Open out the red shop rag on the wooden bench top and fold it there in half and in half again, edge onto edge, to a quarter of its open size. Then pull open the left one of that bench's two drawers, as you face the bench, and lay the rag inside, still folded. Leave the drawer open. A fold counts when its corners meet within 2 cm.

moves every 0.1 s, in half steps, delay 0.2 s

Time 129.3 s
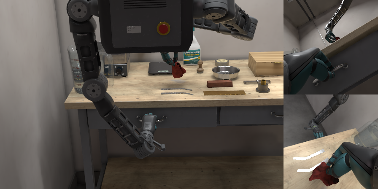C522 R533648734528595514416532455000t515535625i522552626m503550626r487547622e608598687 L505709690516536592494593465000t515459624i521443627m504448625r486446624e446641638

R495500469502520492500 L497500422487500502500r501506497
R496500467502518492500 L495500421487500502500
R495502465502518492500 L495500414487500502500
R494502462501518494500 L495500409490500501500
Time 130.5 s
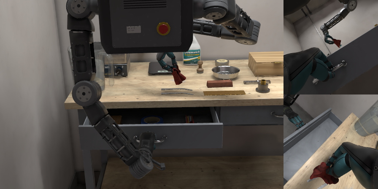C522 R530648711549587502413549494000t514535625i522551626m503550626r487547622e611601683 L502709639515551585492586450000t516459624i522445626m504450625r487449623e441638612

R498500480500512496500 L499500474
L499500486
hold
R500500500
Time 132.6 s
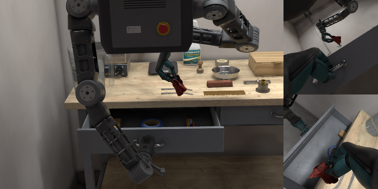C522 R529653683557582498418557504000t514535625i522551626m503550626r487547622e610608678 L502709631514551585491586449007t515464624i522439626m504445625r487443623e446636608

R499568451 Li499501500r500497499
R498582464e500518477
R499586474
R498584480500500500500 L498498499
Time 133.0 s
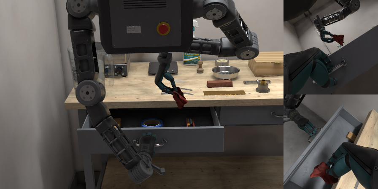C522 R528664668559581497419559504000t514535625i522551626m503550626r487547622e608614672 L502709631514551585491586449036t515479625i521427625m504429625r488427622e446636608

R498582487 L496490486
R499578495 L494482471
R496570500 L492478463e480490475
R493560500 L488476461e477486468
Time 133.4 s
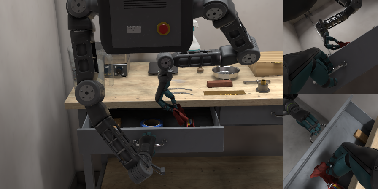C522 R528682664560580497420560503000t514535625i522551626m503550626r487547622e607618668 L501708630514551585491586449036t515479625i521427625m504428625r487427621e445636607

R486550501 L478474457e471484467
R479542500 L473472454e469484470
R472534500 L470470452e468482468
R469530501 L473470454e472482468
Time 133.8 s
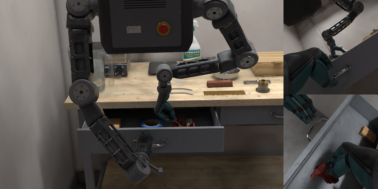C522 R526696664560580497420560503000t514535625i522551626m503550626r487547622e604622666 L499703621514552584491586449036t515479625i521427625m504428625r487427621e439634601

R468530503 L484482472
R471530502
R473530503 L502500501
R472530500
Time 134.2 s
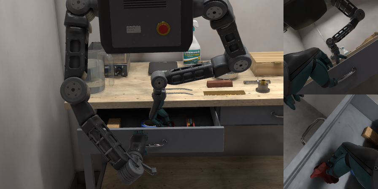C522 R520703664559580497420559503000t514536625i522551626m503550626r487547622e597625666 L493698612514552584491586449036t515479625i521427625m504428625r487427621e434630595

R475528499
R478526501
R480524502
R481522501
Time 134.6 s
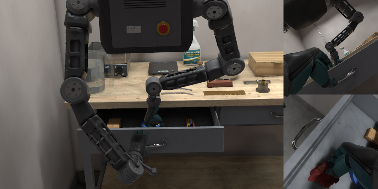C522 R514709664559580497420559503000t514536625i522551626m503550626r487547622e590629666 L493698612515551585491586449036t515479625i521427625m504428625r487427621e434630595

R488512500
hold
hold
hold
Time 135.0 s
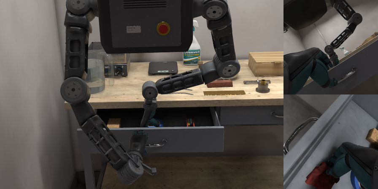C522 R510714664559580497420559503000t514536625i522551626m503550626r487547622e585630665 L493698612515551585491586449036t515479625i521427625m504428625r487427621e434630595

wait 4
R499500502
hold
hold
hold
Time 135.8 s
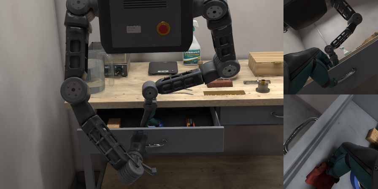C522 R510714664559580497420559504000t514536625i522551626m503550626r487547622e586630665 L494698612515551585491586449036t515479625i521427625m504428625r487427621e434630595

Rt503520493i498490496m501494497r500502500
Rt502509496i499500498m501503498r500509500
Rt501496499i500515501m501513499r499517500
Rt501490500i501516500m501516499r499518500
Rt500487501i500515500m501516500r501512500
Rt500492501i500506499m500508500r501507500
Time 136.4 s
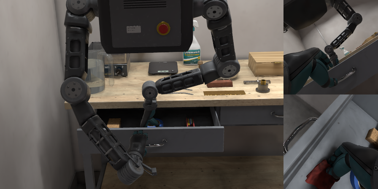C522 R510714665559580497420559504007t515536623i521559626m504557625r487558622e585630665 L494698612515551585491586449036t515479625i521427625m504428625r487427621e434630595

Ri500501499m500502500
hold
R496494500i500499500
R488482500
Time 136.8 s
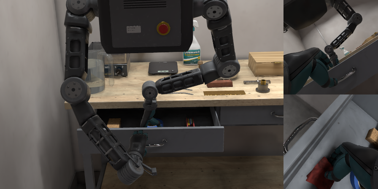C522 R510714664559580497420559504028t515526624i521568625m504568625r487568622e585630665 L494698612515551585491586449036t515479625i521427625m504428625r487427621e434630595

R483470502
R481466501
R486458501
R495450501e504492516
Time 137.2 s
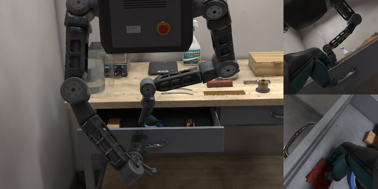C522 R508709665559581497420559504027t515526625i521567625m504567625r487568622e584630666 L493698613515551585491586449036t515479625i521427625m504428625r487427621e434630595

R509444501499500502500e520486517
R528444500500500504500
R550448501500500507500
R569454501502500513500
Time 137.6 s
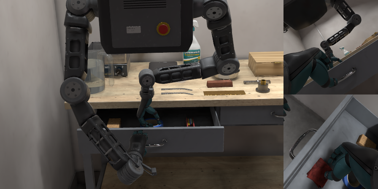C522 R507698665558581497419558503027t515526625i521567625m504567625r487568622e586628669 L493698613515551585491586449036t515479625i521427625m504428625r487427621e434631595

R580456502500500516500
R582458502499500518500
R582458502500500516500
R582458502500500516500
